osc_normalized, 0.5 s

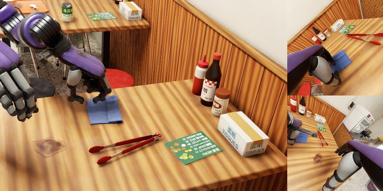R 759 -87 216, 0 0 -100, 100 0 0, 168, tips 26 -18 216, 37 182 218, 7 183 219, -22 184 213, -49 181 180. L 852 255 46, 1 0 -100, -83 -55 -1, 14, tips 29 -54 196, 30 -112 198, 11 -76 130, -17 -70 116, -37 -68 104. Camera 1494 -810 856, -30 80 -53, 91 40 8

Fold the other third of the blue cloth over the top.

[0.000, 0.000, 0.000, 0.000, 0.000, 0.000, -1.00, 0.000, 0.000, 0.000, 0.000, 0.000, 0.000, 0.000, 0.000, 0.000, 0.000, 0.000, 0.000, 0.000, 0.000, 0.000, -0.025, -0.012, -0.184, 0.009, 0.014, 0.052, 0.83, 0.000, 0.000, 0.000, 0.000, 0.000, 0.000, 0.000, 0.000, 0.000, 0.000, 0.000, 0.000, 0.000, 0.000, 0.000]
